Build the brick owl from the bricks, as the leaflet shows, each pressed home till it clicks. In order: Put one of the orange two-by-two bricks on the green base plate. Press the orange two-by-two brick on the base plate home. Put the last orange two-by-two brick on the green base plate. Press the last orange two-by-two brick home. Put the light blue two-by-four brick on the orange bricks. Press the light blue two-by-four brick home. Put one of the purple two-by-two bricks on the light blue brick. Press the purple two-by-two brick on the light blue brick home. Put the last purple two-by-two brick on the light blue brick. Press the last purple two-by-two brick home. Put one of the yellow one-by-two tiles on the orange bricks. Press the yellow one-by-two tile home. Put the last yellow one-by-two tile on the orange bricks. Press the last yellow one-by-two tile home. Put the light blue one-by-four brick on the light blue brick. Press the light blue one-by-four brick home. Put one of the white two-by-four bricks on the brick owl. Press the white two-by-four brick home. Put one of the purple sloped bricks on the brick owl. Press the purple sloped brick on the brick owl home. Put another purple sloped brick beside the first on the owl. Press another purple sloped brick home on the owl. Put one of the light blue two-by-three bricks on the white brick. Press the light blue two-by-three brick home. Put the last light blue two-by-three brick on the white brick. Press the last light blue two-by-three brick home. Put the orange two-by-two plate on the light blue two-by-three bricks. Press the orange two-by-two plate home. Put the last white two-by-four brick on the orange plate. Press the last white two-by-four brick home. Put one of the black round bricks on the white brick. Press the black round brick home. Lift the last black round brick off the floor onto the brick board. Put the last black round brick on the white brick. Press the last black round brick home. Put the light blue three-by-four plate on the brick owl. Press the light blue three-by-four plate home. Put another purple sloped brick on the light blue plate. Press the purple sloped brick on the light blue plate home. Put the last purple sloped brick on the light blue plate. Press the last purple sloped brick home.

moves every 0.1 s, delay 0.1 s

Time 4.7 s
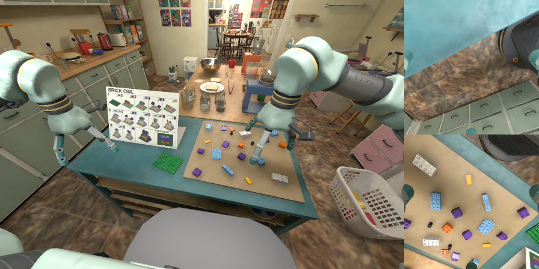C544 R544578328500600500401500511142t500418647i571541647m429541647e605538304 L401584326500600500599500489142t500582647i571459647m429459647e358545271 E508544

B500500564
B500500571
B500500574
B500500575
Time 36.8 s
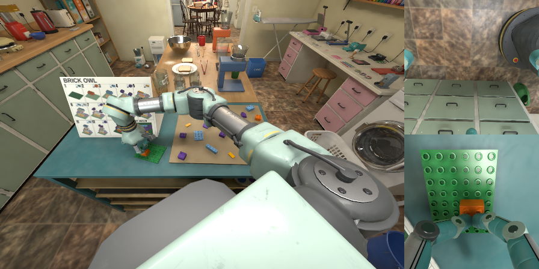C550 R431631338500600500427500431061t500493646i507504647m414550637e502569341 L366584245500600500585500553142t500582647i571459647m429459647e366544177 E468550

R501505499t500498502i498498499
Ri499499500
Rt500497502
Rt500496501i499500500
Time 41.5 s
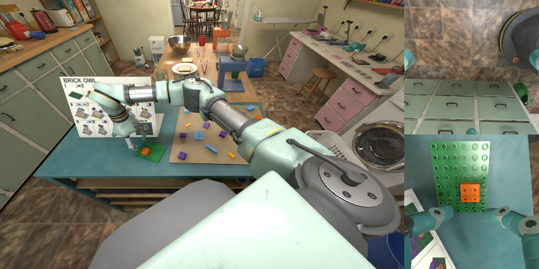C550 R428620339500600500427500431098t500465646i523514646m405555630e499560341 L366584245500600500585500553142t500582647i571459647m429459647e366544177 E468550

hold
Ri503502500
hold
hold
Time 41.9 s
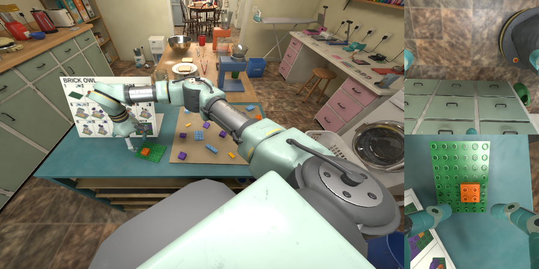C550 R428620339500600500427500431104t500464647i530518647m405555630e499560341 L366584245500600500585500553142t500582647i571459647m429459647e366544177 E468550

R509499502
R517499505
R527499510
R535499513
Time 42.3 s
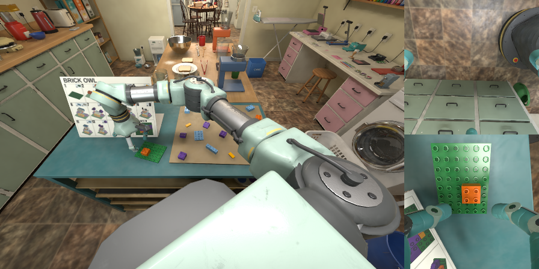C550 R431620340500600500427500431105t500464647i531518647m405555630e503561343 L366584245500600500585500553142t500582647i571459647m429459647e366544177 E468550

R544498516
R551498519
R556498520
R558498521500501500500
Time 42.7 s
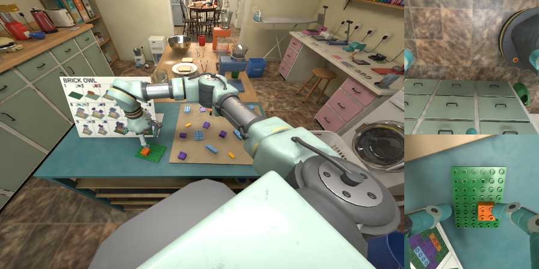C550 R444620345500600500427500431105t500464647i531518647m405555630e517561349 L366584245500600500585500553142t500582647i571459647m429459647e366544177 E468550

R559498521
R558497521
R558498521
R559498521
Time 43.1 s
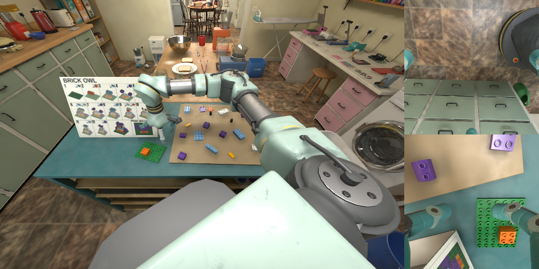C550 R460618356500600501427500432105t500464647i531518647m405555630e533558357 L365582249500600500585500553142t500582647i571459647m429459647e365543181 E468550

R559498521
R559498521
R559498521
R558498522
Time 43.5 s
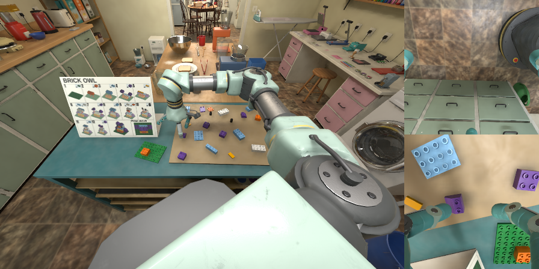C550 R478617363500600500427500432105t500464647i531518647m405555630e551557358 L365583249500600500585500553142t500582647i571459647m429459647e365543181 E468550

R558498522500501500500
R558498522
R559498522
R558498521
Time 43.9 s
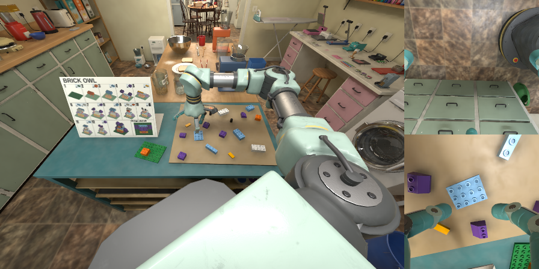C550 R496617370500600501427500432105t500464647i531518647m405555630e567556355 L365582249500600500585500553142t500582647i571459647m429459647e365543181 E468550

R558498521
R558498522
R558498522
R558498521500501499500
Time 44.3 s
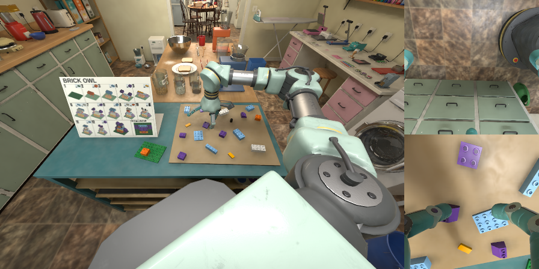C550 R513617377500600500427500432105t500464647i531518647m405555630e581554350 L365582249500600500585500553142t500582647i571459647m429459647e365543181 E468550

R558498520
R558498520
R558498521
R558498522
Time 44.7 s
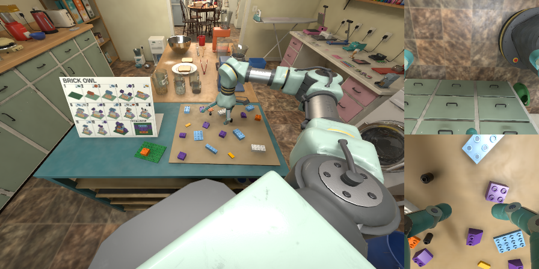C550 R531617384500600500426500433105t500464647i531518647m405555630e592553345 L365582249500600500585500553142t500582647i571459647m429459647e365543181 E468550

R558498522
R557498521
R557498521
R557498521500501500500
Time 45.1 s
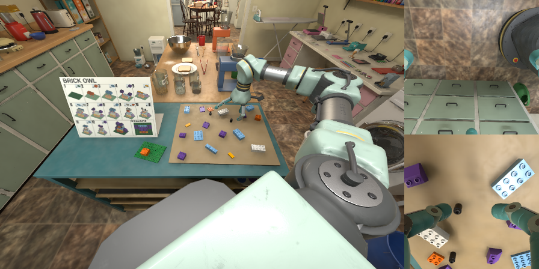C550 R549616391500600500426500433105t500464647i531518647m405555630e599552340 L365582249500600500585500553142t500582647i571459647m429459647e365543181 E468550

R557498521
R557498520
R557498520
R555499519
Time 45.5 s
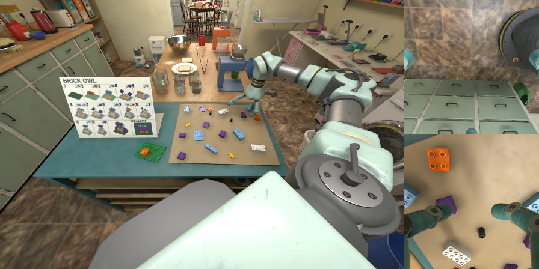C550 R567616398500600500425500433105t500464647i531518647m405555630e602552337 L365582249500600500585500553142t500582647i571459647m429459647e365543181 E468550

R546505516
R535513512
R521519507
R511520503
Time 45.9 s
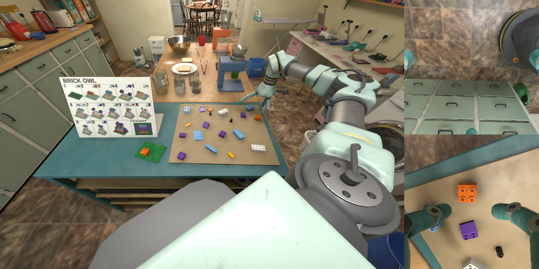C550 R581619403500600500425500433105t500464647i531518647m405555630e602553337 L365582249500600500585500553142t500582647i571459647m429459647e365543181 E468550

R504514501
hold
R500502499
hold
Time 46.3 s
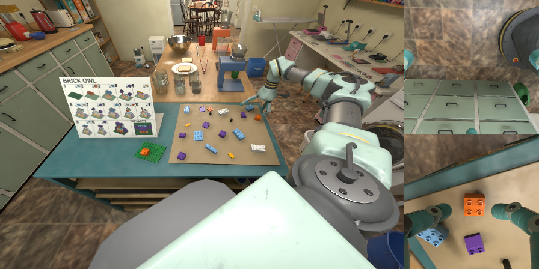C550 R583623404500600500425500433105t500464647i531518647m405555630e602554337 L365582249500600500585500553142t500582647i571459647m429459647e365543181 E468550

hold
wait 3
R499498498
hold
R499498498
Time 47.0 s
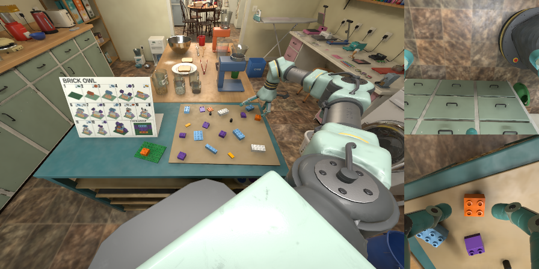C550 R582624404500600500425500433105t500464647i531518647m405555630e602554337 L365582249500600500585500553142t500582647i571459647m429459647e365543181 E468550

hold
hold
R496507499500501500500
R493515499500502500500
R492518499
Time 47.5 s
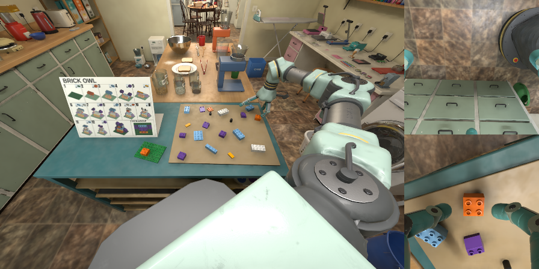C550 R581625404500600500425500434105t500464647i531518647m405555630e601555337 L365582249500600500585500553142t500582647i571459647m429459647e365543181 E468550

R495516499
R498513499
R500511499
R500511498
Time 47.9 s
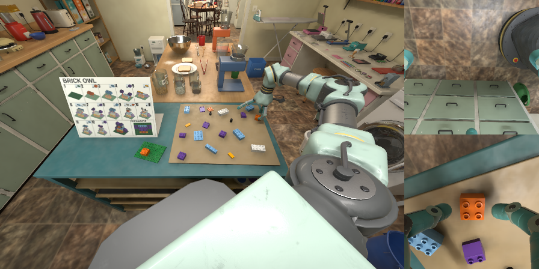C550 R580631404500600500424500435105t500464647i531518647m405555630e600557338 L365582249500600500585500553142t500582647i571459647m429459647e365543181 E468550

R500510498
R500508499
R500504499
hold
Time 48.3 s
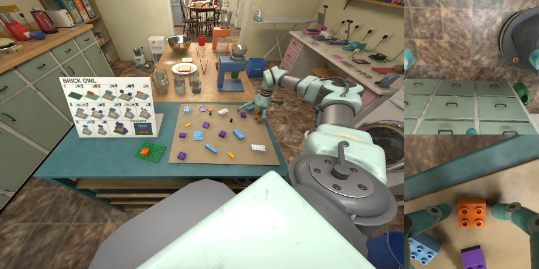C550 R580634404500600500424500435105t500464647i531518647m405555630e600558338 L365582249500600500585500553142t500582647i571459647m429459647e365543181 E468550

hold
hold
Rt500511500i491494500
hold
hold
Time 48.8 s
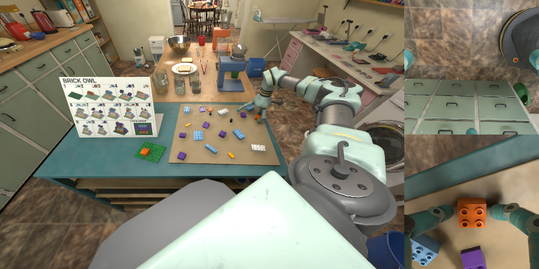C550 R580634404500600500424500435094t500473647i525514647m405555630e600558338 L365582249500600500585500553142t500582647i571459647m429459647e365543181 E468550

hold
hold
hold
hold
hold
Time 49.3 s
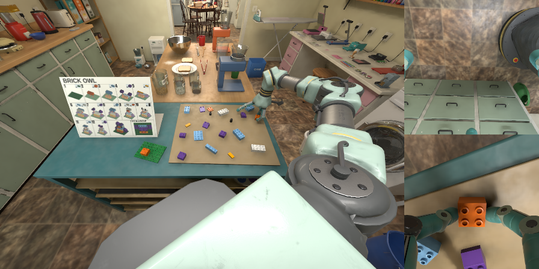C550 R581635399500600500424500435091t500475647i522513647m405555630e601560334 L366584245500600500585500553142t500582647i571459647m429459647e365544177 E468550

hold
hold
hold
hold
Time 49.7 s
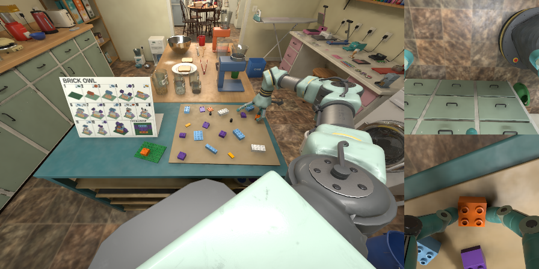C550 R580634404500600500424500435091t500475647i522513647m405555630e600558338 L365582249500600500585500553142t500582647i571459647m429459647e365543181 E468550

R500497499
R500495499
R500492499
R501489499
